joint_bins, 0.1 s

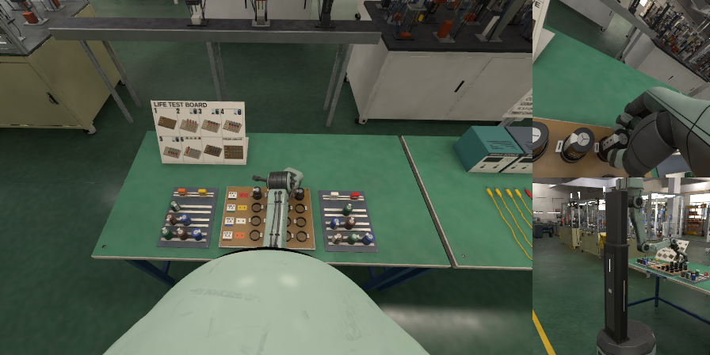R joints 6 9 93 -15 -68 25, 634 -86 76, 0 0 -100, 87 -49 0, 25, tips 20 32 148, 31 77 150, 7 76 149, -14 52 67. Torso joints 759. Base. Head 0 55. Camera 103 0 928, 57 0 -82, 0 -100 0

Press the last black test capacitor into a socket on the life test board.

128 128 126 128 129 128 23 128 128 128 128 128 128 128 128 128 128 128 128 128 128 128 128 128 128
